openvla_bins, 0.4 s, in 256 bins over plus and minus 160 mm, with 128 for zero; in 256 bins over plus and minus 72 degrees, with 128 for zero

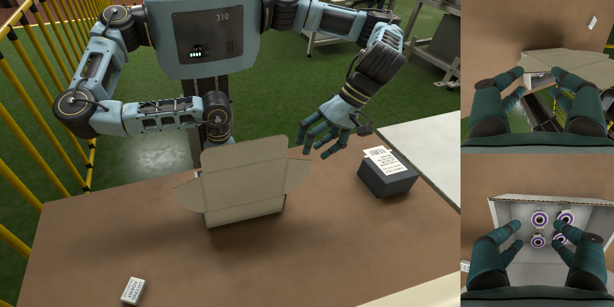R -24 54 780, 4 71 70, 95 -24 18, 48, tips 19 -32 131, 19 32 131, -19 32 131, -19 -32 131. L 200 -15 646, -42 73 54, -87 -18 -45, 40, tips 18 28 131, 19 -28 131, -19 -28 131, -19 28 131. Base. Camera 696, -3 -71 -70

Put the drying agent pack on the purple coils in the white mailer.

45 146 114 129 138 138 110 128 128 128 128 128 128 128 128 128 128 128 128 127 128 128 128 128 128 92 128 128 128 128 128 128 128 128 128 128 128 128 128 128 128
